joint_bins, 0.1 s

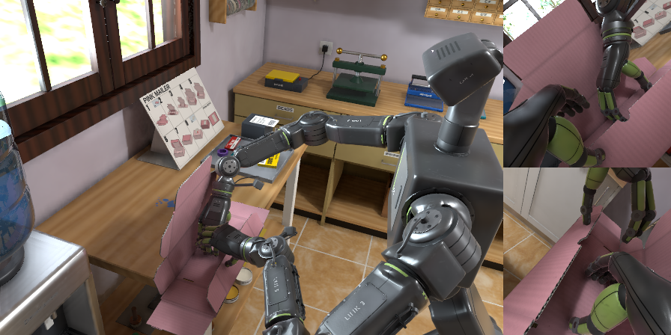R joints 76 21 -97 63 119 -51 -63, 531 -29 837, -2 2 -100, 1 100 2, 70, tips 15 5 124, 21 90 125, 4 90 125, -12 90 122, -27 91 109. L joints 47 44 -77 119 -6 -53 73, 498 70 902, 46 -19 -86, -80 32 -50, 68, tips 15 -6 124, 21 -89 125, 4 -90 125, -12 -90 122, -28 -91 108. Torso joints 437. Base. Camera 219 821 1644, 22 -83 -52, -96 -29 5

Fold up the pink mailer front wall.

128 128 128 128 128 128 128 188 128 128 128 128 128 128 128 128 128 128 128 128 128 128 128 128 128 128 127 128 128 128 139 128 128 128 128 128 128 128 128 128 128 128 128 128 128 128 128 128 128 128
